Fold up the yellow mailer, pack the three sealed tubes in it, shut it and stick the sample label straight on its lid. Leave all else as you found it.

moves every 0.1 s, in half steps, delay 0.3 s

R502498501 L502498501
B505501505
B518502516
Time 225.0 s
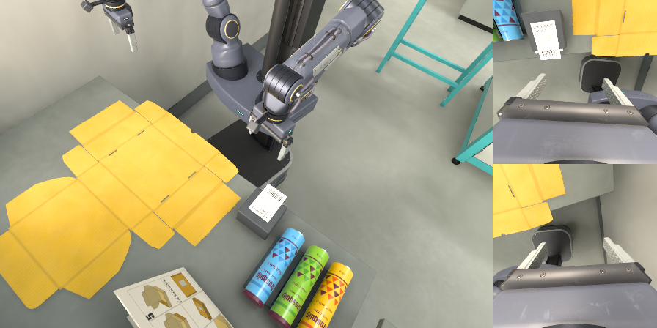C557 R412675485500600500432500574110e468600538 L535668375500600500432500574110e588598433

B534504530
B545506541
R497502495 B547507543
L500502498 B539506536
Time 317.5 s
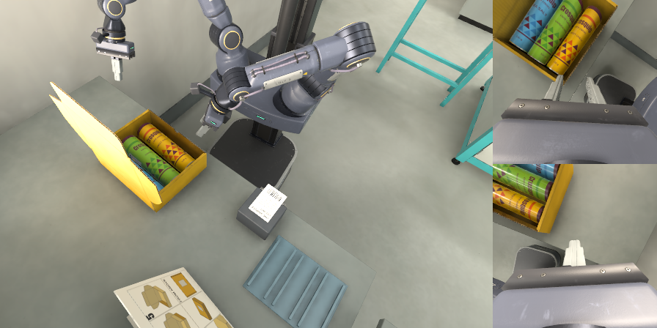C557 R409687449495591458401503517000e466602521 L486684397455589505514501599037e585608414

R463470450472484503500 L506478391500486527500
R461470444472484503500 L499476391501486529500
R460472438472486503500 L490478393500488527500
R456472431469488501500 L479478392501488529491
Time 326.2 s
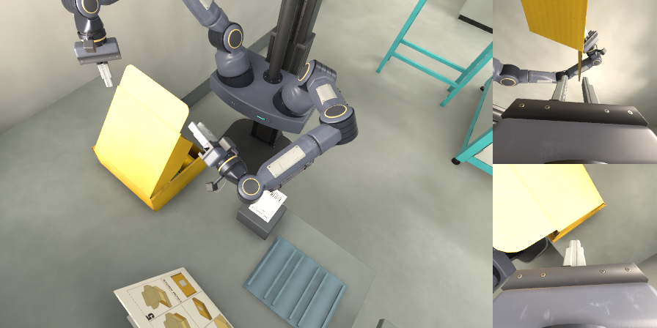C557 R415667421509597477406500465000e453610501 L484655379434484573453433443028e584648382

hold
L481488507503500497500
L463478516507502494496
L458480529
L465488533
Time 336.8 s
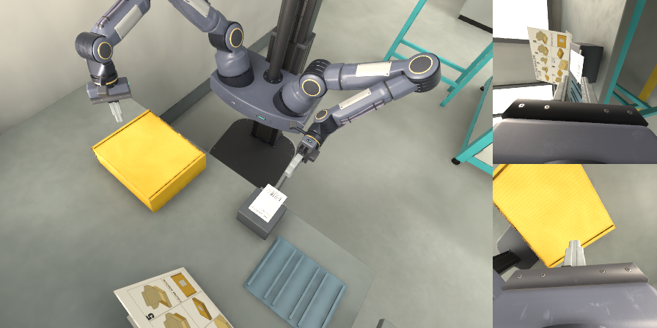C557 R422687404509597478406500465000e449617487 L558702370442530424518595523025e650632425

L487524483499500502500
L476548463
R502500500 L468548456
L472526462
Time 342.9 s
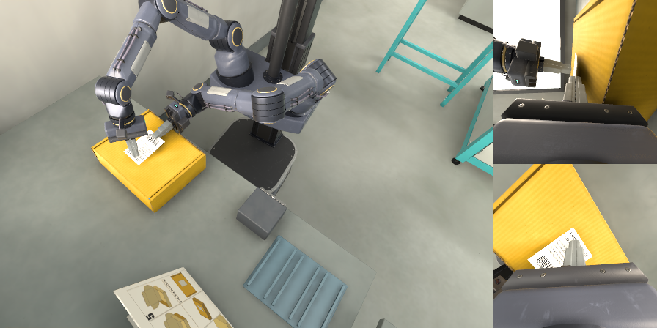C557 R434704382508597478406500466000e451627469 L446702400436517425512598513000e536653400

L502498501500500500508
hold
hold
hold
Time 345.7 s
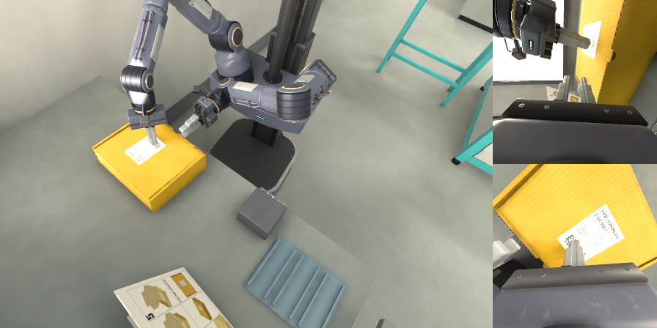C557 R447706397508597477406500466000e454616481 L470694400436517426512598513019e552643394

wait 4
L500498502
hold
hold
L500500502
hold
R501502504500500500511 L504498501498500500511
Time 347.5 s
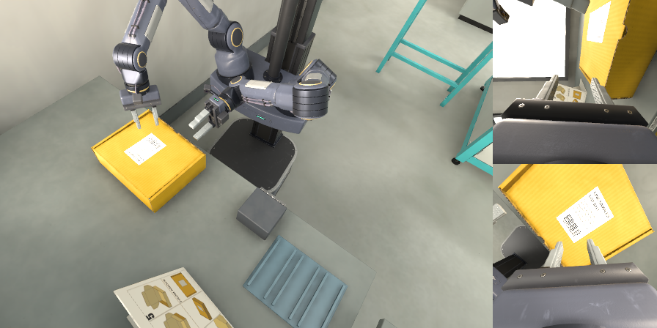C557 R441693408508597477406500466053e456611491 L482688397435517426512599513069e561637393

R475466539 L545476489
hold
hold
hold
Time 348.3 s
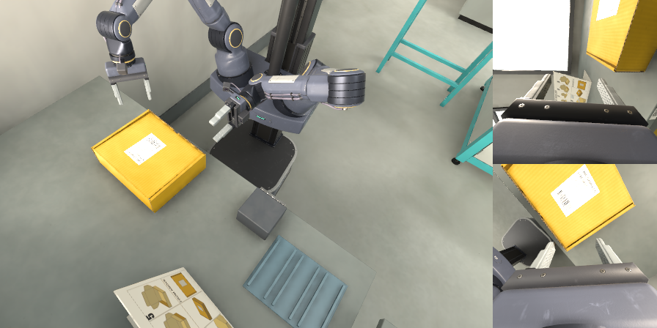C557 R431682421508597477406500466080e458606504 L496680393436517425511599513090e583626395

hold
hold
hold
hold
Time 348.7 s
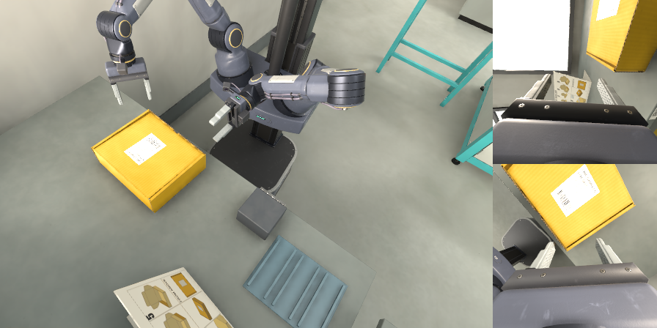C557 R432682421508597477406500466080e458606504 L496680393436517425511599513090e582626395

hold
hold
hold
hold
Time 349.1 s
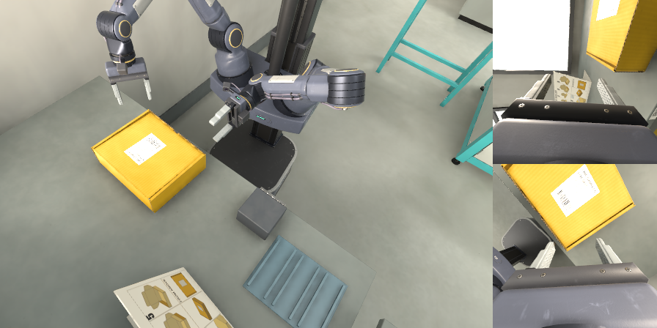C557 R432682421508597477406500466080e458606504 L496680393436517425511599513090e582626395

done
